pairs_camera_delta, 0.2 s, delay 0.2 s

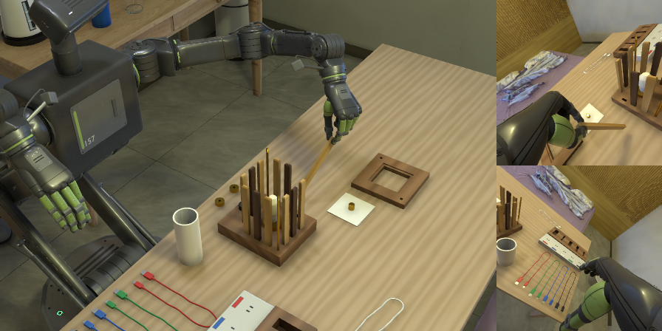R -353 79 1208, 3 77 64, 80 36 -47, 96, tips 15 -12 123, 21 106 124, 4 106 125, -13 107 122, -28 104 102. L 209 -68 1572, -13 83 54, -51 -53 68, 0, tips 15 -38 123, 16 -56 124, 6 -45 63, -10 -42 56, -22 -42 51. Base. Camera 1128, -3 -77 -64

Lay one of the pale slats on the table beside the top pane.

R: position x=+0 y=+0 z=+0 | L: position x=+5 y=+15 z=+26 rotation rx=-8.4 ry=-14.4 rz=+0.4 thumb thumb_x=+2 thumb_y=-13 thumb_z=-5 index index_x=+2 index_y=+13 index_z=-5 middle middle_x=+0 middle_y=+0 middle_z=+0 ring ring_x=+0 ring_y=+0 ring_z=+0 little little_x=+1 little_y=+1 little_z=+0 | base forward=+0 left=+0 turn_left=+0.0
